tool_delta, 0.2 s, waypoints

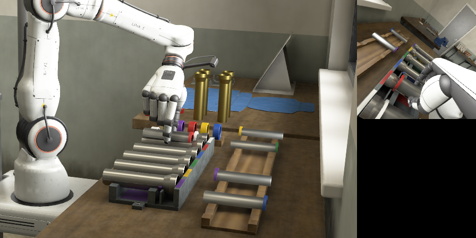R -5 425 1620, -2 100 -4, -22 -5 -97, 21, tips 22 36 176, 22 94 178, 9 64 89, -14 61 80, -32 59 72. Camera 495, 1 23 97, 100 -5 0

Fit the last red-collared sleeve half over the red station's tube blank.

R498500504499501499485t501514497i502487497m500499501r500500500l500500500
